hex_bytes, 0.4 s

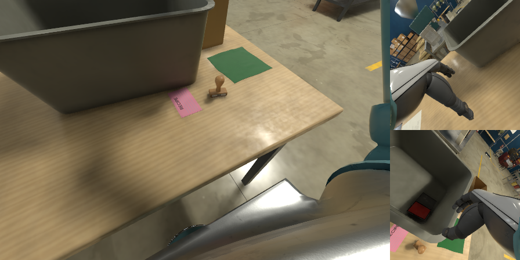R 8 102 524, 7 98 -19, -27 20 94, 57, tips 15 11 124, 22 83 125, 4 83 125. L -435 158 147, 0 100 0, 45 0 -89, 96, tips 15 12 123, 21 -106 124, 4 -106 125. Head -27 55. Camera 401, 0 82 57, 100 0 0

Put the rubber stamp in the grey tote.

51E626A4889486792266D800800800800800800800800800800800800800800800000800800800800800800800800800800800
